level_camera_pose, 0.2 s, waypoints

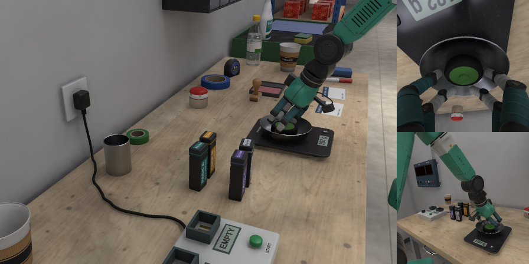R 233 436 941, -34 90 27, -63 0 -78, 76, tips 18 -46 147, 18 46 147, -18 20 144, -18 -20 144. Camera 484, 1 44 90, 100 -1 0
R558609485466590527437500422076t500500500i500500500m500500500r500500500

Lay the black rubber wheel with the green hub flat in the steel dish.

R558608485466590527437500422080t500497499i500501500
